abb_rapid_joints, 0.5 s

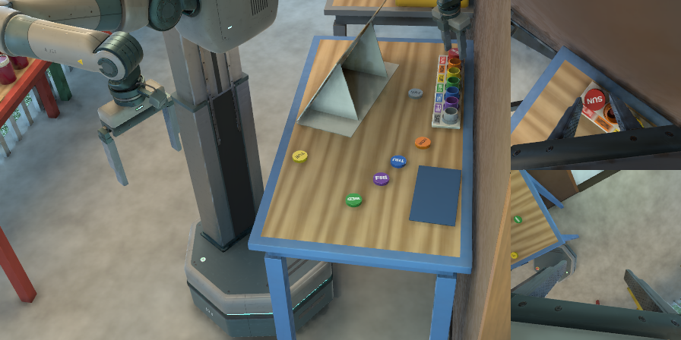R joints 5 110 0 116 111 -87 24, 410 -532 458, 0 0 -100, 0 -100 0, 128. L joints 64 91 -111 100 -120 45 -74, 325 708 54, 5 23 -97, 98 -21 0, 59. Torso joints 880. Base. Camera 1394 -998 1356, -59 44 -67, 67 73 -11
T_ROB_R: MoveAbsJ [5.3,110.3,0.4,115.6,110.9,-86.6,24.0], vmax, fine, tool0;
T_ROB_R: g_MoveTo 128.0;
T_ROB_L: MoveAbsJ [63.5,91.2,-111.3,100.2,-120.0,45.1,-74.4], vmax, fine, tool0;
T_ROB_L: g_MoveTo 59.1;
Set_torso [879.7];
Set_base [0.0,0.0,0.0];

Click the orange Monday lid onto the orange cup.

T_ROB_R: MoveAbsJ [5.4,110.3,0.4,115.6,110.9,-86.6,24.1], vmax, fine, tool0;
T_ROB_L: MoveAbsJ [63.6,91.5,-111.2,100.3,-119.7,45.0,-75.0], vmax, fine, tool0;
T_ROB_L: g_MoveTo 58.2;
Set_base [0.1,0.1,0.0];
